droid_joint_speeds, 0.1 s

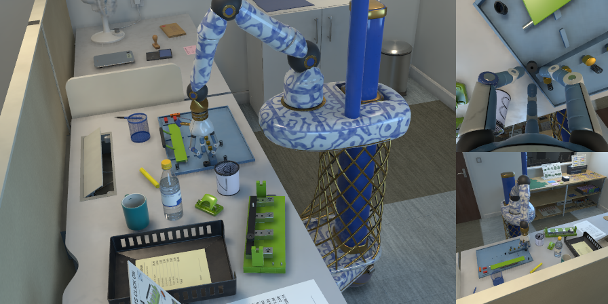R joints -6 44 -13 122 31 17 118, 429 -35 67, -1 0 -100, -88 -48 1, 30, tips 0 -23 146, 20 11 147, -20 12 146. Torso joints 593. Base. Camera 635 1588 1106, -15 -83 -54, -97 22 -6

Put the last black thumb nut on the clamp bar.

[0.05, 0.16, 0.11, -0.02, 0.06, -0.20, -0.06, 0.79, 0.000, 0.000, 0.000, 0.000, 0.000, 0.000, 0.000, 0.000, 0.000, 0.000, 0.000, 0.000, 0.00]
